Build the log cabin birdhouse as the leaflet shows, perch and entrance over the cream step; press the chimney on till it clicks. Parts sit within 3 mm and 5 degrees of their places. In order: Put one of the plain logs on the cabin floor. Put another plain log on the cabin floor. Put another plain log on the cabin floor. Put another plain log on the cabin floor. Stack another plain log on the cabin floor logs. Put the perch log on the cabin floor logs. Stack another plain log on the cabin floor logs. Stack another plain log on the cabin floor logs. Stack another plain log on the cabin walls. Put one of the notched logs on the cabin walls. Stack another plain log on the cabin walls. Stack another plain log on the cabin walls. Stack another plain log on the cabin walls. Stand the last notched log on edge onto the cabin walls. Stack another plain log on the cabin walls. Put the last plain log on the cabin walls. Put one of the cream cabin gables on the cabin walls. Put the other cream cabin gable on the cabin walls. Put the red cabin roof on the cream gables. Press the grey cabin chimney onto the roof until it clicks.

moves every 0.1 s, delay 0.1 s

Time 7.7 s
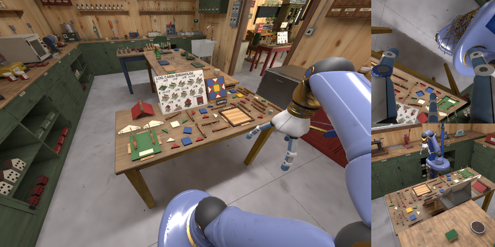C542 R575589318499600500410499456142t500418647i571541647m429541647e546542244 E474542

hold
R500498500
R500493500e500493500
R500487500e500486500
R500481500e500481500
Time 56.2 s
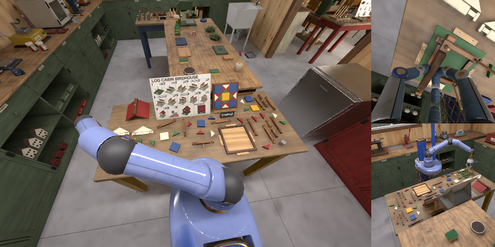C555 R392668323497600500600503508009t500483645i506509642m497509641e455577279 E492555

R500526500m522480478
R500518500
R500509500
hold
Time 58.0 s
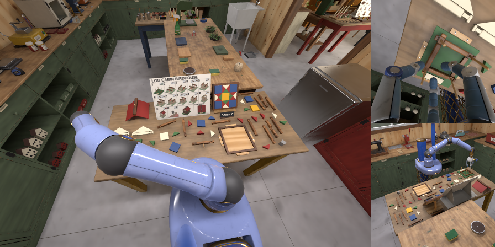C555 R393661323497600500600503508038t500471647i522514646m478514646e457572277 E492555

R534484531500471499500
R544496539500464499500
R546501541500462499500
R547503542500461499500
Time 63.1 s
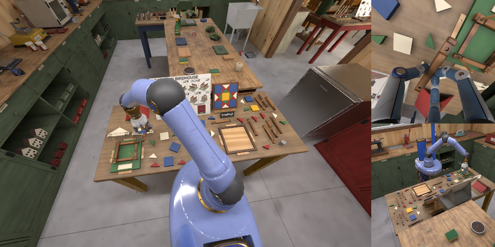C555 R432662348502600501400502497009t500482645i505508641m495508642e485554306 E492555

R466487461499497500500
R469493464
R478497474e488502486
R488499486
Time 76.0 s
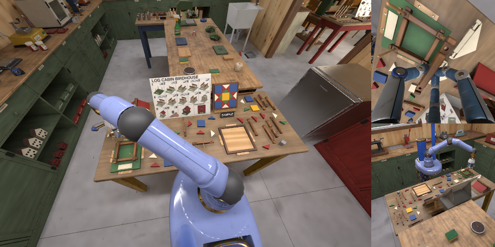C555 R404656342501600497487503599009t500483645i506508642m495509642e465569297 E492555

R499500500
hold
hold
hold
hold
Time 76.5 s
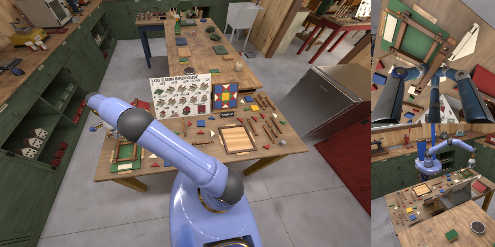C555 R403657342500600498487502599009t500483645i505508642m495508642e465569297 E492555

hold
R500504497
R500508495500500499500
R500509494
R500509495
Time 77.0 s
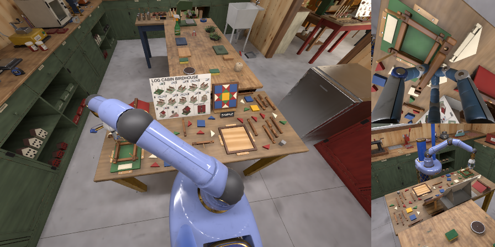C555 R403659341501600498487503599009t500483645i505508642m495508642e464570296 E492555

R500508497
R500508499
R500508500
R500507500
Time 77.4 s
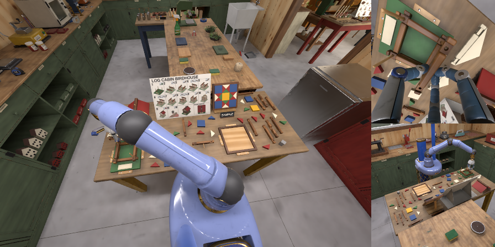C555 R403663340501600498487503599009t500483645i505508642m495508642e463571296 E492555

R500504500
hold
R501500500
hold
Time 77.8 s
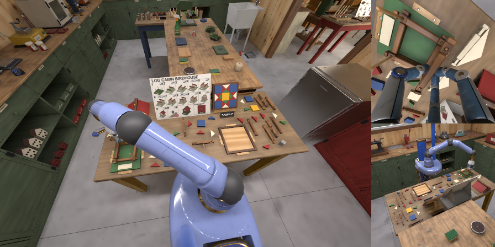C555 R403664340501600498487503599009t500483645i505508642m495508642e463572296 E492555

R500502500
R500511500
R500522500
R500527500
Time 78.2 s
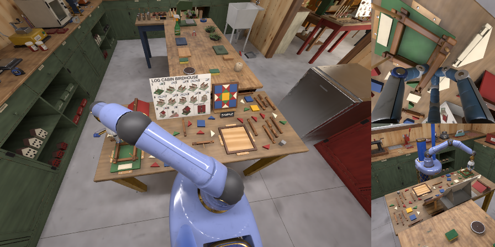C555 R403668340501600498487503599009t500483645i505508642m495508642e462573296 E492555

R500528499
R500521499
R500514500
R500507500
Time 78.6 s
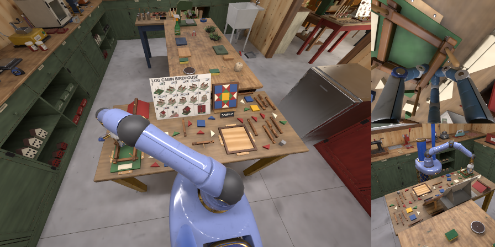C555 R403678339501600497487503599009t500483645i505508642m495509642e460578298 E492555

hold
hold
Rt500515492i487490490m513489490
R500500501t500501500i499500500m501500500
Rt500499500i501500500m499500500
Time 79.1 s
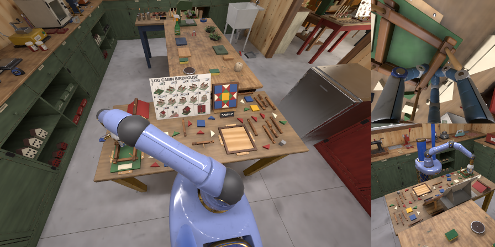C555 R402679340501600498487502599009t500482645i505508642m495509642e460579298 E492555

R500500501t500499500i501501500m499501500
R500500501t500499499i501501499m499501499
R500497502t500498500i502501500m498501500
R501486501t500492500i511504502m489504502
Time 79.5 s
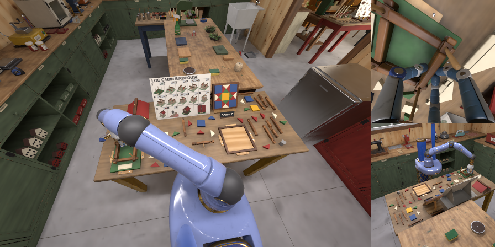C555 R403679340501600497487503599015t500479645i508510642m493510642e460579298 E492555

R501473500t500490500i513504503m487504503
R500461499t500493501i512503503m488503503e505483492
R501453500t500499501i508501502m492501502
R508453500500501499500t500502501
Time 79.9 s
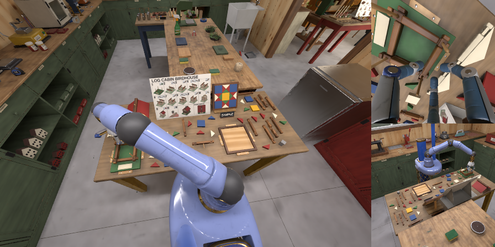C555 R403666340500600498487502599037t500470646i521514645m480514645e462574296 E492555

R519459501t500502500m497500501
R537477502
R554496502500499500500
R563505502
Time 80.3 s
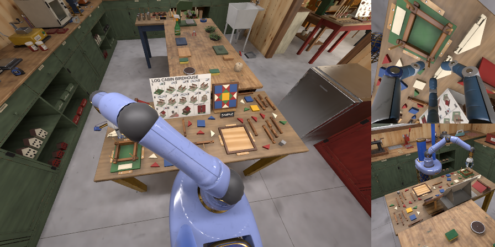C555 R411653341501600498488502599039t500472647i523514646m476514646e469561293 E492555

R565508502
R563510501
R563512502500500499500
R563512502
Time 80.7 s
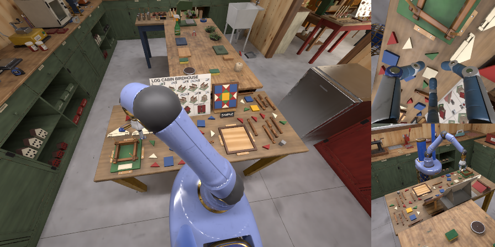C555 R438656341500600498487502599039t500472646i523514646m476514647e483547292 E492555

R563512502
R562512502500500499500
R563512502501499499500
R563512502e520493505
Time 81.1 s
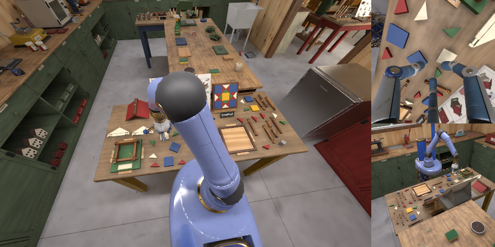C555 R469662342500600499487501599039t500472646i524514646m476514647e495541293 E492555

R563512502
R562512502
R562512502
R563512502
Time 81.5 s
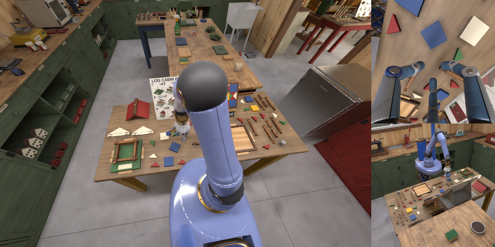C555 R496667343500600499486501599039t500472646i523514646m476514647e505538297 E492555

R563512502
R559511502
R551510502501500500500
R534507501
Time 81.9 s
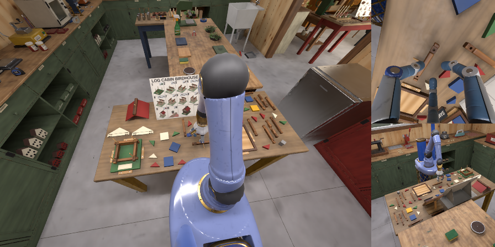C555 R522672343499600499486501599039t500472646i523514646m476514647e516538304 E492555

R519503500
R508501500
hold
R501500501500500499500
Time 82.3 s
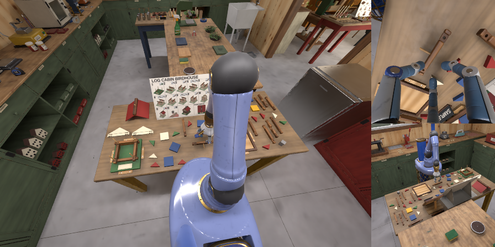C555 R530674344499600500486500599039t500472646i524514646m476514647e522539307 E492555

hold
R500500500
hold
hold
R501511499500501500500
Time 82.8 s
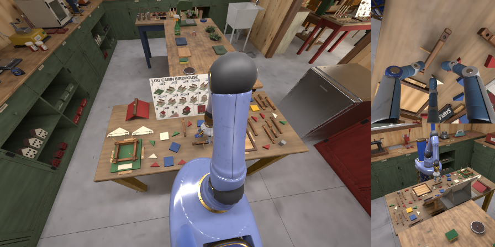C555 R530674344500600500486500599039t500472646i524514646m476514647e521539307 E492555

R502522498500502500500
R502524499500502500500
R501521499
R500518499500501500500
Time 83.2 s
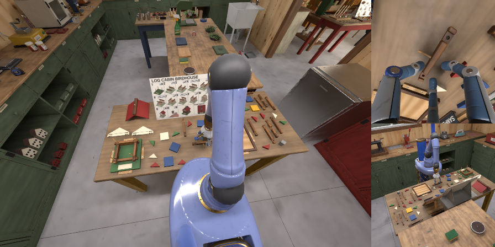C555 R531682343500600500488500599039t500472646i524514646m476514647e522543313 E492555

R500515500
R500508500
R500502500501500501500
hold
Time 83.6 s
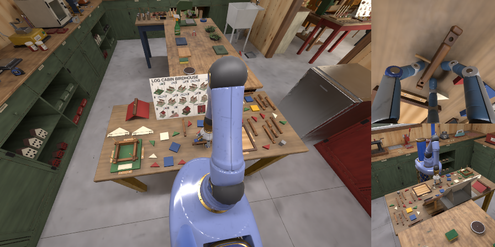C555 R531687343500600500489500599039t500472646i524514646m476514647e523547319 E492555

hold
Rt500502500i499499501m502499500
Rt500508500i494497501m507496500
Rt500512500i490494500m510494500
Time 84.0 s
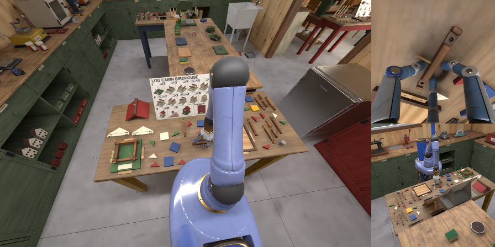C555 R531687343500600500489500599038t500473646i523513647m477513647e525547319 E492555

Rt500504500i497498500m503498500
Rt500508497i488493495m511493495
Rt500519489i477486484m524486484
Rt500529482i467481473m533481473
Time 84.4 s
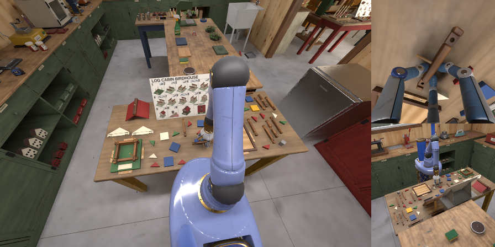C555 R531687343500600500489500599022t500480646i516510646m484509646e525547319 E492555

Rt500530481i476482479m524482479
R499497500t500529482i476481478m523481478
R495484499
R488472497
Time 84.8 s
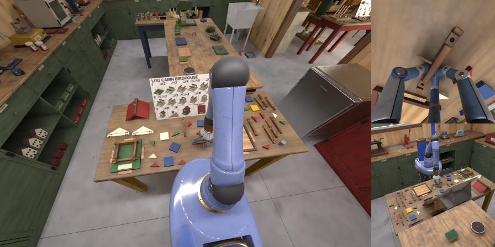C555 R530686343500600500489500599009t500482645i505508641m495508642e524547319 E492555

R469472492
R450478488499499499500
R441481487
R440482486499500500500
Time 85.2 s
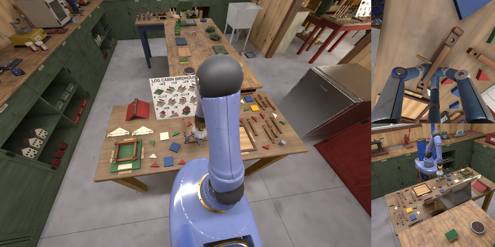C555 R515675339501600500488500599009t500482645i505508642m495508642e515539306 E492555

R441482486e476495470
R441482487
R440482486499499501500
R440482486
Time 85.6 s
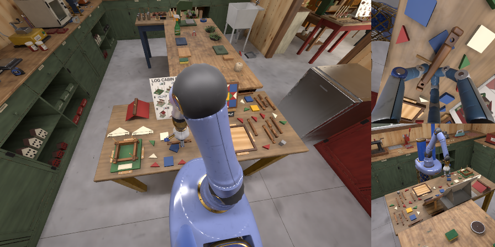C555 R489667334501600500488500599009t500482645i505508642m495508642e504537292 E492555

R440482486
R440483486
R440483486
R441483487499500500500
